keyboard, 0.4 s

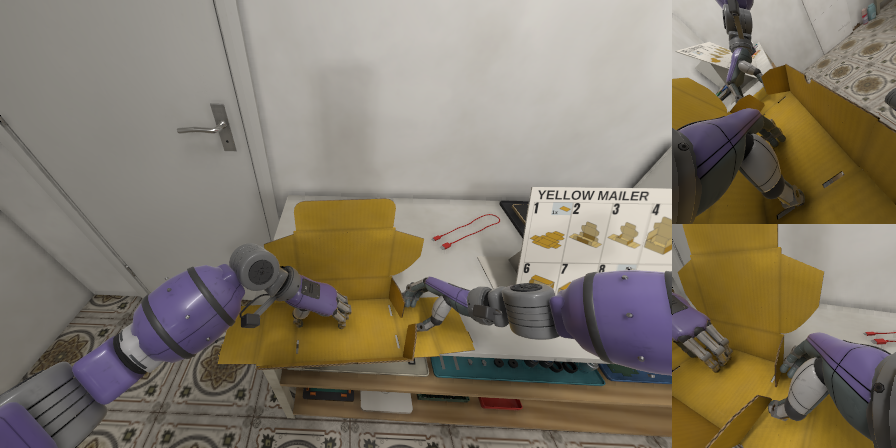R 163 516 286, -56 82 -12, -19 1 98, 45, tips 15 17 124, 21 78 125, 4 77 125, -12 77 122. L -35 538 278, 1 100 6, -100 1 -2, 76, tips 15 -1 124, 21 -93 125, 4 -92 125, -13 -92 122. Base. Camera 1315, 0 66 75, 100 0 0

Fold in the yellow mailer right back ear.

R> a39 f4 w1 i5 x1 index 1 -1 0 L> x15
